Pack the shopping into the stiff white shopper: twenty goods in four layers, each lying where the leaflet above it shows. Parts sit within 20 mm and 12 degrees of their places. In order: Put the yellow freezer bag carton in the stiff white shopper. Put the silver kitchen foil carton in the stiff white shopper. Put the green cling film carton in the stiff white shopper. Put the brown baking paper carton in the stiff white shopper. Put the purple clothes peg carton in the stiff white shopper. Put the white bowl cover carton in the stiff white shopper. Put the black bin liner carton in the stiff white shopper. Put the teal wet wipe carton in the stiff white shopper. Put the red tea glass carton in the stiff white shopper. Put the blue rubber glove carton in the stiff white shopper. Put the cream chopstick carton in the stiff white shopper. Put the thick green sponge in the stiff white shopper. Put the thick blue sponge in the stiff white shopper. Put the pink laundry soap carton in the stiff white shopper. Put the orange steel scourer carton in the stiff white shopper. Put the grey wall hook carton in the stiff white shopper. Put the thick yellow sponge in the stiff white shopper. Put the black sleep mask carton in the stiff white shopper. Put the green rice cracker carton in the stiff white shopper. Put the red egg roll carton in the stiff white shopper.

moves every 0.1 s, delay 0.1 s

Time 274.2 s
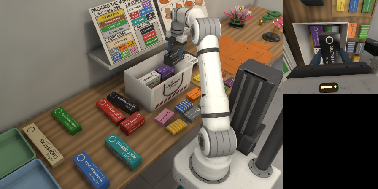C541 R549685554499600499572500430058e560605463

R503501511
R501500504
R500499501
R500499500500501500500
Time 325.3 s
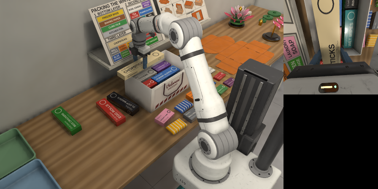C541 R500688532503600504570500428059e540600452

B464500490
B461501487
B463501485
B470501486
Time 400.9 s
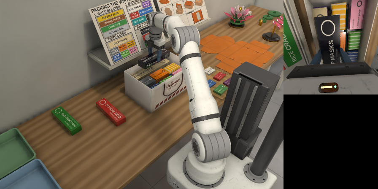C541 R520691554500600500568500426056e543615466

R499532499
R499535499
R500530499
R500521499
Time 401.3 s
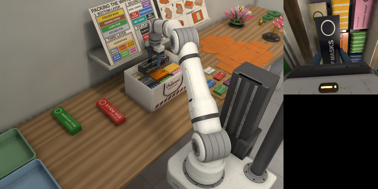C541 R519702554500600500568500426056e542617468

R500511500
R500506500
hold
hold
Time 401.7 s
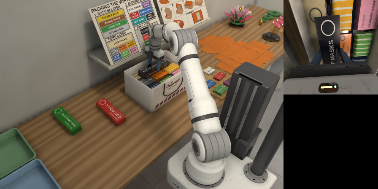C541 R519708554500600500568500426056e542619469

R500502500500500500514
R500502500500500500510
hold
hold
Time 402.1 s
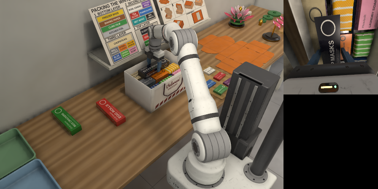C541 R519709554500600500568500426069e542619469

R500494499
R500486500
R501473499
R502462497
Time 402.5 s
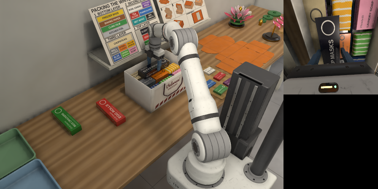C541 R520703554500600500568500426066e542617468

R501454491500499500500
R496451483500496500500
R485457473500491500505
R472468466500487500500
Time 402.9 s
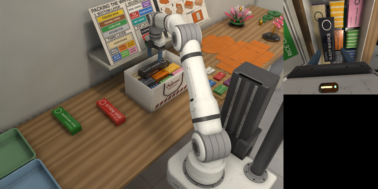C541 R519687549500600500570501429066e543611463

R462482462500484500500
R458493461500483500500
R456499461499483500500
R455501462499483500500
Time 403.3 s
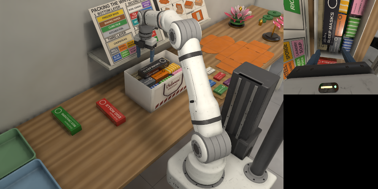C541 R502681532500600501586501449071e537600449

R454503463500482500500
R454505463500482500500
R453508465500482500500
R452511467499482500500
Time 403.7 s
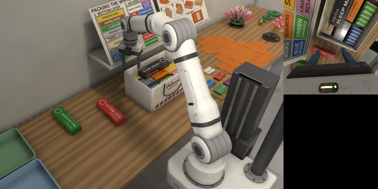C541 R485682519500600501595500468071e532598443

R452514469500482500500
R452516470500482500500
R452518472500482501500
R451520475499482501500
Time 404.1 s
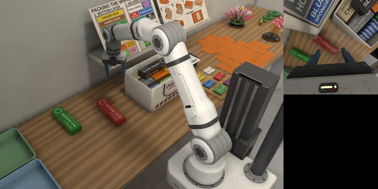C541 R466688507500600501600500493071e523599439

R452523477499482500500
R452525478500482500500
R452527479500482501500
R452528481500482501500
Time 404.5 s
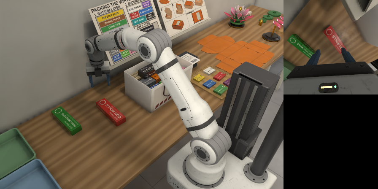C541 R446697497500600500598500519071e512606438

R452529482500482500500
R452529482500483500500
R452529481500483501500
R452528482500483501500
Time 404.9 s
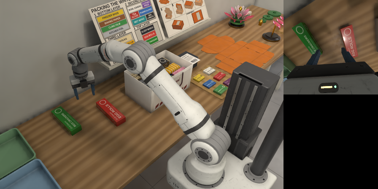C541 R427709490500600500591500542071e499617438

R452529482500483501500
R452529482500483500500
R459525484500485500500
R470518488500488501500
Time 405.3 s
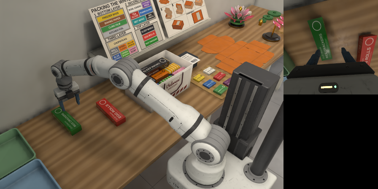C541 R408720483501600500578500563071e486634437

R482511494500493501500
R491505497500497501500
R496502499
hold
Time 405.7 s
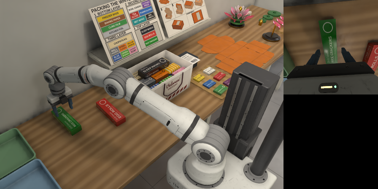C541 R401725480500600500572500569071e480644436

hold
R500500500
hold
R500502500
R500510500500499500500
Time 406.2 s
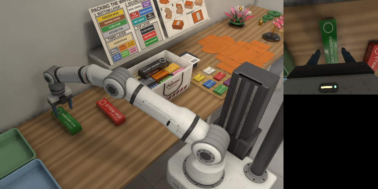C541 R401724480500600500572500569071e480644436

R499519500
R499528500
R499532500
R500529500
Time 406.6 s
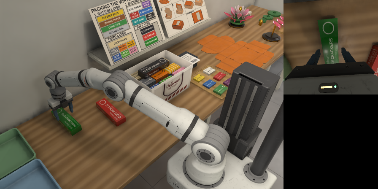C541 R400733480500600500572500570071e479648436

R500521500
R500511500
hold
R500500500
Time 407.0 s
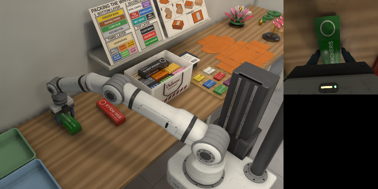C541 R400740480500600500572500570071e478653437

R500499500500500500480
hold
R500500500
hold
hold
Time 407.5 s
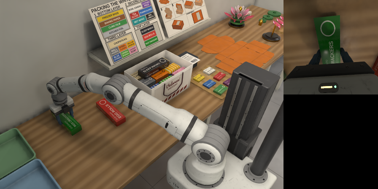C541 R400740480500600500572500570058e478653437

hold
R500498500
R500486500500500500492
R500473500
R500464500
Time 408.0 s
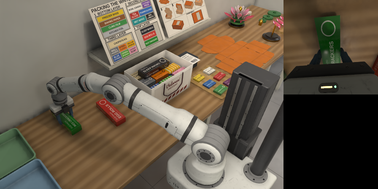C541 R400739480500600500572500570058e478652437

R501467500
R500478500
hold
hold
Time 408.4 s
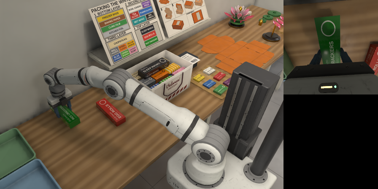C541 R401727480500600500572500570058e480645436

hold
hold
R509493500500503500500
R520487500500507500500
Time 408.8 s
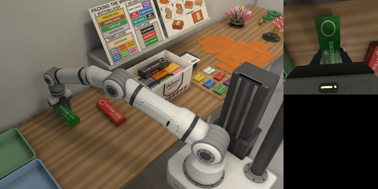C541 R401726480500600500572500570058e479646436

R535477500500511500500
R545471499500514500500
R550467500500516500500
R552467501500517499500
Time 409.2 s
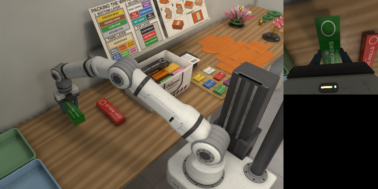C541 R412719480499600500581500559058e488628435

R553470504500518499500
R554472507500518499500
R554473510500518500500
R554474512500519500500
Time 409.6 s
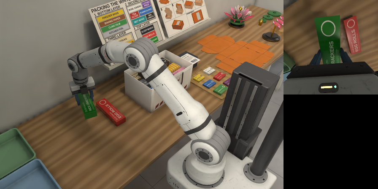C541 R434707481499600500593500538058e503609432

R554477515500519499500
R554479519499519499500
R554482522499519499500
R553484525500519499500
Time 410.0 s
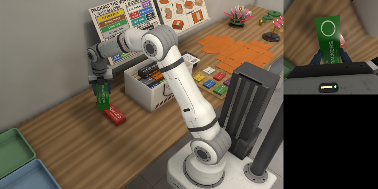C541 R455698487499600500599501513058e517598431

R553487527500518499500
R551490530500518500500
R550492533500518500500
R549494535500518499500
